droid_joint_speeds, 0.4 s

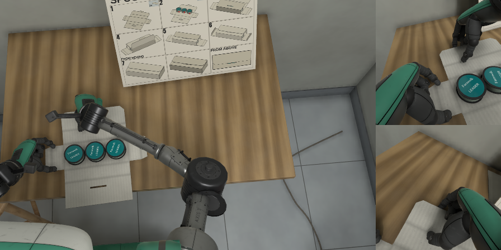R joints 61 21 -76 81 39 -55 66, 552 44 22, -13 30 -94, 99 9 -11, 30, tips 15 16 124, 14 79 126, 7 44 75, -10 40 66, -21 39 59. L joints 16 54 -43 119 20 -44 76, 443 125 14, 5 -47 -88, -99 -12 0, 38, tips 15 -9 124, 17 -79 126, 6 -45 63, -10 -43 56, -22 -42 51. Torso joints 240. Base. Camera 63 -249 1241, 35 -2 -94, -7 -100 0

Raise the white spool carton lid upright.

[-0.15, 0.12, -0.03, 0.24, -0.53, 0.15, 0.29, 0.70, 0.000, -0.003, 0.000, 0.000, 0.000, 0.000, 0.000, 0.000, 0.000, 0.000, 0.000, 0.000, 0.000, 0.000, 0.000, 0.00, 0.00, 0.00, 0.00, 0.00, 0.00, 0.00, 0.77, 0.000, 0.000, 0.000, 0.000, 0.000, 0.000, 0.000, 0.000, 0.000, 0.000, 0.000, 0.000, 0.000, 0.000, 0.000, 0.000, 0.000, 0.000, 0.000]
